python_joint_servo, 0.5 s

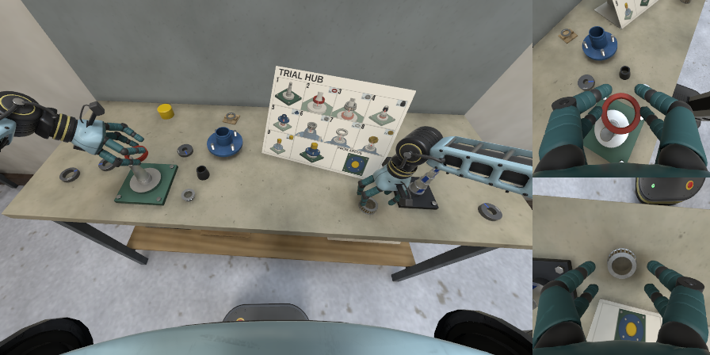R joints 87 68 -110 103 -97 67 126, 440 -337 62, 0 0 -100, 0 100 0, 67, tips 19 -42 131, 19 42 131, -19 42 131, -19 -42 131. L joints 75 73 -83 79 -51 64 -164, 534 348 187, 26 -64 -73, -92 -38 1, 28, tips 19 25 129, 19 -20 128, -19 -35 131, -19 35 131. Torso joints 783. Base. Camera 126 0 622, 57 -1 -82, -2 -100 0
right.servo_j([1.513, 1.188, -1.928, 1.796, -1.691, 1.177, 2.207])
right.gripper.move(0.067)
right.move_thumb(0.019, -0.042, 0.131)
right.move_index(0.019, 0.042, 0.131)
right.move_middle(-0.019, 0.042, 0.131)
right.move_ring(-0.019, -0.042, 0.131)
left.servo_j([1.304, 1.281, -1.456, 1.384, -0.885, 1.125, -2.870])
left.gripper.move(0.028)
left.move_thumb(0.019, 0.025, 0.129)
left.move_index(0.019, -0.020, 0.128)
left.move_middle(-0.019, -0.035, 0.131)
left.move_ring(-0.019, 0.035, 0.131)
torso.move(0.783)
base.move(0.000, 0.000, 0.000)

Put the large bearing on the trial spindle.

right.servo_j([1.512, 1.187, -1.929, 1.795, -1.692, 1.175, 2.208])
right.move_index(0.019, 0.042, 0.132)
right.move_middle(-0.019, 0.042, 0.132)
right.move_ring(-0.019, -0.042, 0.132)
left.servo_j([1.359, 1.270, -1.501, 1.283, -0.849, 1.189, -2.935])
left.move_index(0.019, -0.019, 0.128)
left.move_middle(-0.019, -0.019, 0.129)
left.move_ring(-0.019, 0.019, 0.128)
